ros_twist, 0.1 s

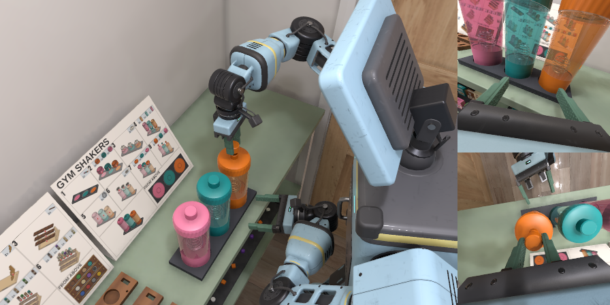R 408 -196 262, -9 2 -100, 23 97 0, 32. L 321 -130 56, 97 -4 -22, -4 -100 0, 96. Base. Camera 252 588 1106, 14 -66 -74, -98 -21 0

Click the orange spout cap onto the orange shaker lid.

right_twist: {linear: {x: -0.002, y: 0.009, z: -0.040}, angular: {x: 0.00, y: 0.00, z: 0.00}}
right_gripper: {position: 0.021}
left_twist: {linear: {x: 0.000, y: 0.000, z: 0.000}, angular: {x: 0.00, y: 0.00, z: 0.00}}
left_gripper: {position: 0.096}
cmd_vel: {linear: {x: 0.000, y: 0.000}, angular: {z: 0.00}}
